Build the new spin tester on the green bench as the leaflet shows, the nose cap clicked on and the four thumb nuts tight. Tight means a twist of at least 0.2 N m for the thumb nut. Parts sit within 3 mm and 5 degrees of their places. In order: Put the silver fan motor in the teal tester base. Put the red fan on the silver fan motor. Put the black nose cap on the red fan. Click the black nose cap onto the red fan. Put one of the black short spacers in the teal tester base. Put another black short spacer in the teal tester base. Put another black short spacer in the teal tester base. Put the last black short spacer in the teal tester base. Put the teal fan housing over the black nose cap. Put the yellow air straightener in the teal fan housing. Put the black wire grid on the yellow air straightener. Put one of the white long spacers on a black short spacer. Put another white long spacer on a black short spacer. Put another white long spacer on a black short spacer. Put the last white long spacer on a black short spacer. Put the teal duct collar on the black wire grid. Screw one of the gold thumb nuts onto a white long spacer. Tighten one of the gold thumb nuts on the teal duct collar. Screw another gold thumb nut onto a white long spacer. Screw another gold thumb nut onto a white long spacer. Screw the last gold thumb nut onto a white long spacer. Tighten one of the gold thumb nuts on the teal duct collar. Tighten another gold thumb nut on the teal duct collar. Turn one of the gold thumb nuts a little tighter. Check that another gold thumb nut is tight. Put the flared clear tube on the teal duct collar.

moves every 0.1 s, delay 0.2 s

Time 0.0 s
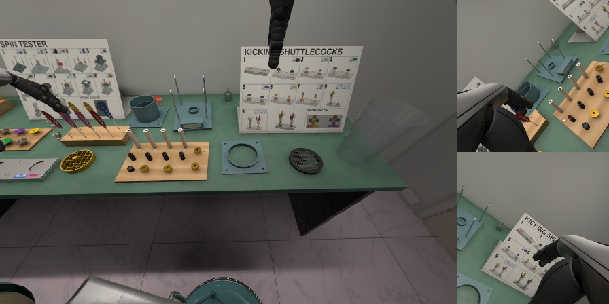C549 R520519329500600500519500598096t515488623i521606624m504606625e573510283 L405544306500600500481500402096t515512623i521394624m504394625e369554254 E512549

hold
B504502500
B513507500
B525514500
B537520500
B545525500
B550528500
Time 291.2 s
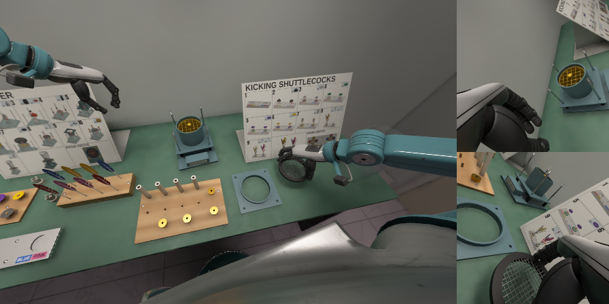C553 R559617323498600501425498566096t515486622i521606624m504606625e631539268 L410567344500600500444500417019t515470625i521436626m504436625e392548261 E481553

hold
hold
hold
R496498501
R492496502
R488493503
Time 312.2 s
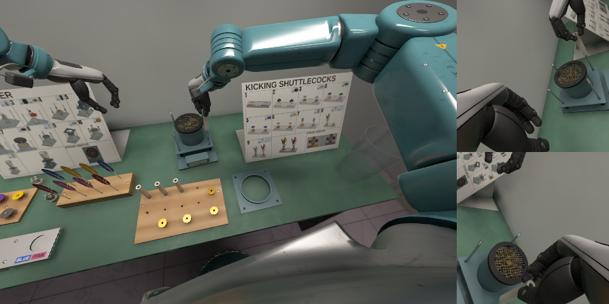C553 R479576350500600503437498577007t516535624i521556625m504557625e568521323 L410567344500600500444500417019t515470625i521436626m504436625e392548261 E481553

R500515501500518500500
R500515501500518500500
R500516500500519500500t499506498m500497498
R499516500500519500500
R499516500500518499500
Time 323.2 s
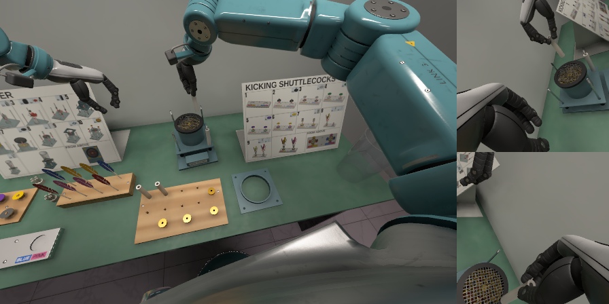C553 R470565365501600500439501580006t516535625i522555626m504557625e554521324 L410567344500600500444500417019t515470625i521436626m504436625e392548261 E481553

R502501522
R501503515
R500506508
R500508503
R500508501
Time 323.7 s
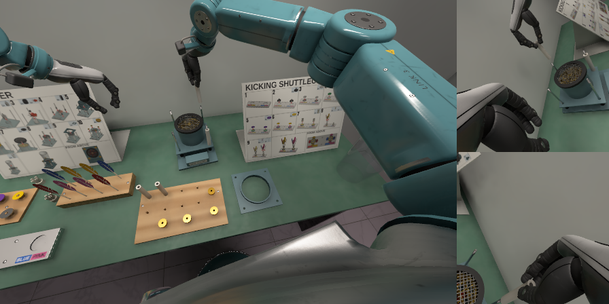C553 R471566378500600500439500579006t516535625i522555626m504557625e549524324 L410567344500600500444500417019t515470625i521436626m504436625e392548261 E481553

Re499498500
hold
hold
hold
hold
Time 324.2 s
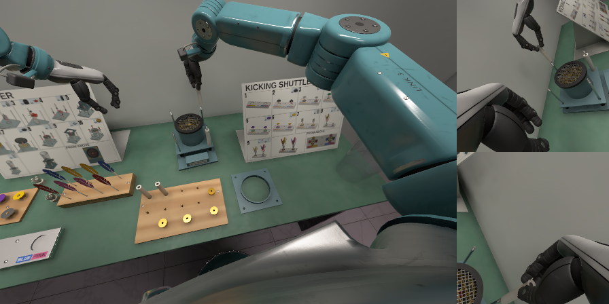C553 R471569380500600501439499580006t516535625i522555626m504557625e549525324 L410568344500600500444500417019t515470625i521436626m504436625e392548261 E481553

R500501500500500501500
R500503499500500503500
R500504500
R501504500501500501500
R500504500
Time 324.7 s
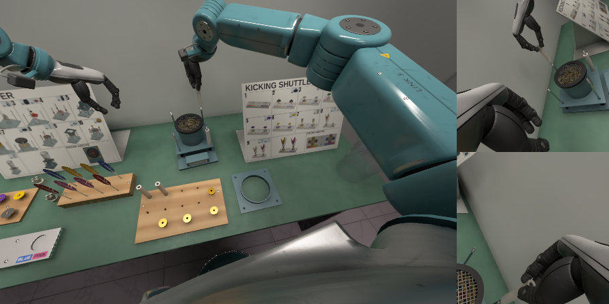C553 R470570379498600501439498580006t516535625i522555626m504557625e550525324 L410568344500600500444500417019t515470625i521436626m504436625e392549261 E481553

R500504500
R500504500
R500504500
R500505500
R500505500
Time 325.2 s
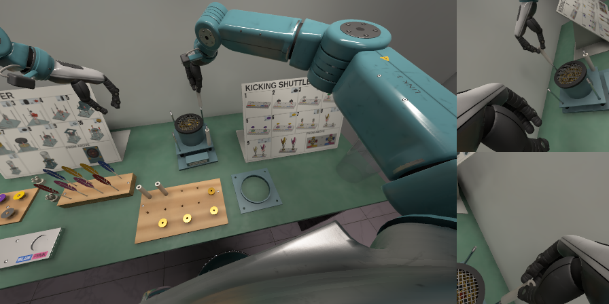C553 R470572379497600502439497580006t516535625i522555626m504557625e551527324 L410568344500600500444500417019t515470625i521436626m504436625e392548261 E481553

R500506500t500508498m500498499
R500506500
R500504500
R500502500
hold
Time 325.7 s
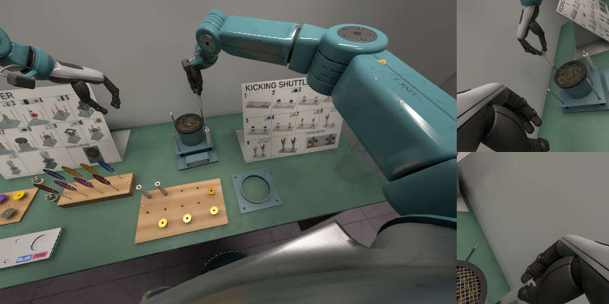C553 R470575379497600502439497580006t515535625i522555626m504558625e551528325 L410568344500600500444500417019t515470625i521436626m504436625e392548261 E481553

hold
hold
R500506500
R500512500
R500518500
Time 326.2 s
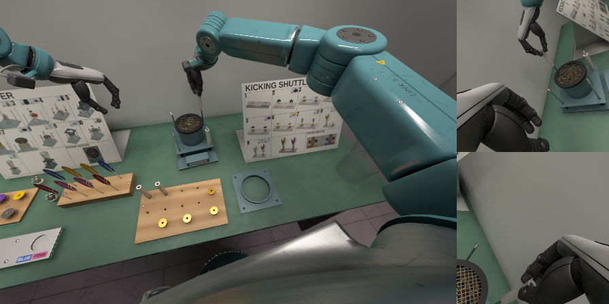C553 R470576379497600502439497580006t515535625i522555626m504558625e551528325 L410568344500600500444500417019t515470625i521436626m504436625e392548261 E481553

R500521500
R500524499
R500525500
R501525500
R500523500e500508500
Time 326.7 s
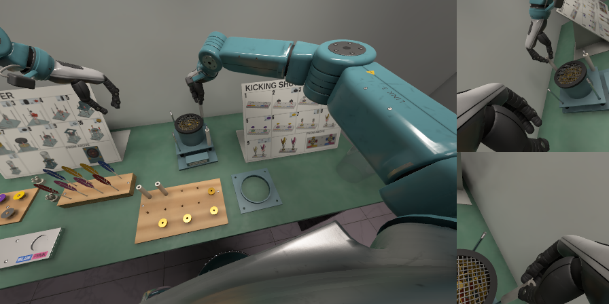C553 R470586379497600501439497580006t515535625i522555626m504558625e551533325 L410568344500600500444500417019t515470625i521436626m504436625e392548261 E481553

R500520499
R500516500
R500511500
R500506500
R500503500
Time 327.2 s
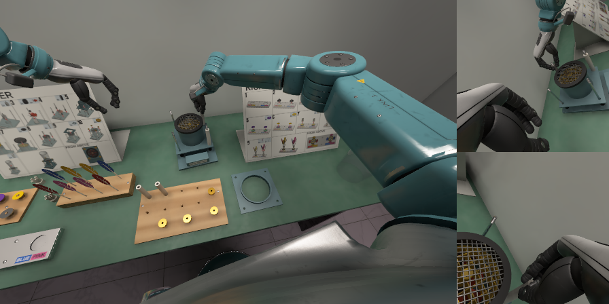C553 R471596379497600502439497580006t515535625i522555626m504558625e550538325 L410567344500600500444500417019t515470625i521436626m504436625e392548261 E481553

hold
hold
Rt501506498i499496498
Rt500502500i500499500m500499500
Rt500499500i500501500m500501500
Rt500499500i500501500m500502500
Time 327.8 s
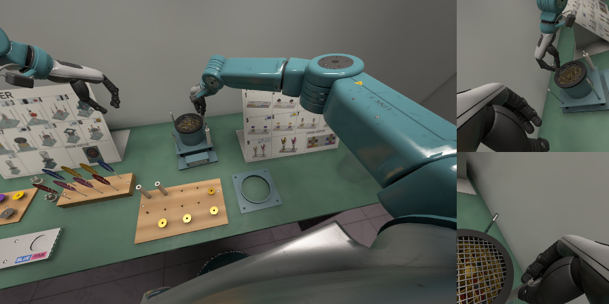C553 R471598379497600502439497580006t515535625i522555626m504558625e550539325 L410567344500600500444500417019t515470625i521436626m504436625e392548261 E481553

Rt500498500i500502500m500502500
Rt500498500i500502500m500503500
Rt500495500i500507500m500505500
Rt500493500i500511500m500508500
Rm500505500
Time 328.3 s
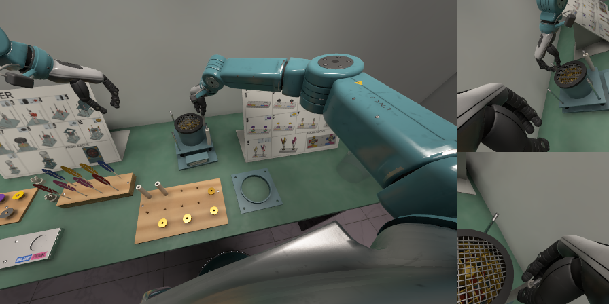C553 R471598379497600502439497580012t515532625i522558626m504561625e550539325 L410567344500600500444500417019t515470625i521436626m504436625e392548261 E481553

Ri499504500
Ri499501499
hold
hold
hold
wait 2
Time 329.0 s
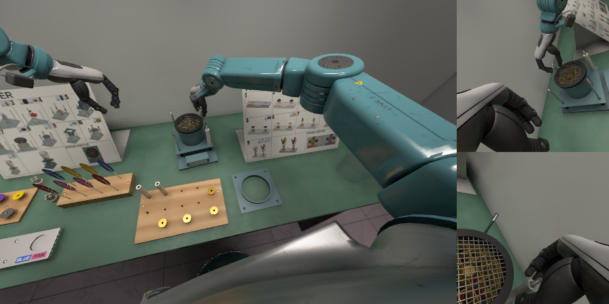C553 R471597379497600502439497580026t515526625i521568625m504567625e550539325 L410567344500600500444500417019t515470625i521436626m504436625e392548261 E481553

R500491500
R500482500
R500473500
R499469497
R496473487
R493482475e505484500
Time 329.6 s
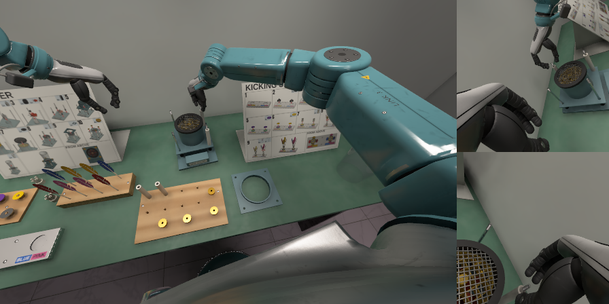C553 R471589379497600502440497580026t515526625i521568625m504567625e551536325 L410567344500600500444500417019t515470625i521436626m504436625e392548261 E481553

R488491462
R485497452499500500500
R483501448499500499500
R483502448
R482503449499500499500e486495498
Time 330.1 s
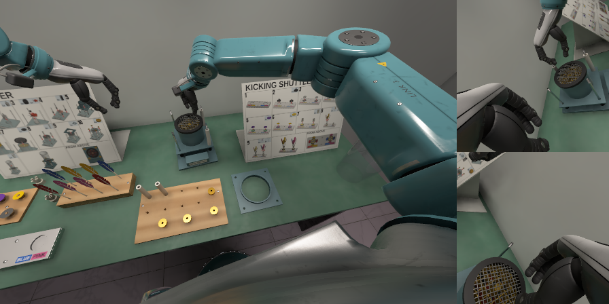C553 R465583361497600501440497580026t515526625i521568625m504567625e553529325 L410567344500600500444500417019t515470625i521436626m504436625e392548261 E481553

R482505450
R482507451
R482509452499500499500e477500497
R483510453
R483511453
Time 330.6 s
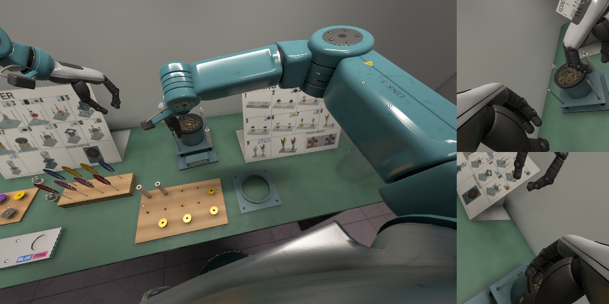C553 R456585335498600501440498580026t515526625i521568625m504567625e546528324 L410568344500600500444500417019t515470625i521436626m504436625e392548261 E481553

R482511453
R482512454500500499500
R484513458e469505488
R487514463e474512489
R491517475e483523493
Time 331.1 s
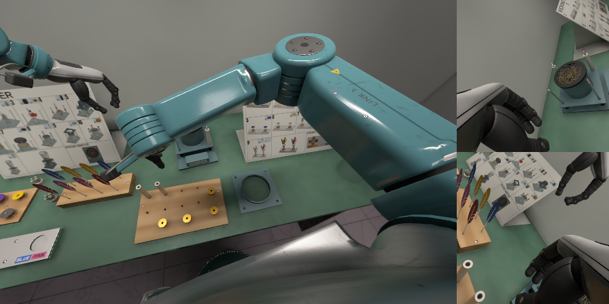C553 R447591310500600501440499580026t515526625i521568625m504567625e531530320 L410567344500600500444500417019t515470625i521436626m504436625e392548261 E481553

R495521487e492530496
R498520496
R499516498e501519498
R500509499
hold
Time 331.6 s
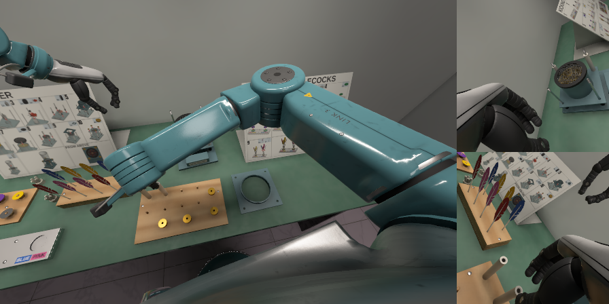C553 R444600300500600501440499580026t515526625i521568625m504567625e523540316 L410567344500600500444500417019t515470625i521436626m504436625e392548261 E481553

hold
hold
hold
R499505501499499499500e501507500
R498510502
R499511502e501514498
